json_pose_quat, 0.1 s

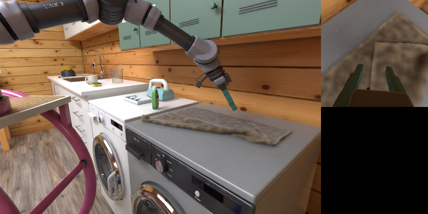R 993 276 86, 50 3 -87, -4 -100 -5, 43. Camera 792 -479 284, -13 96 -26, 99 13 -3
{"arm": {"position": [0.993, 0.276, 0.086], "rotation": [0.020, -0.966, 0.024, -0.257], "gripper": 0.043}}

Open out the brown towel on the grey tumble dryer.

{"arm": {"position": [1.019, 0.278, 0.082], "rotation": [0.021, -0.958, 0.007, -0.285]}}
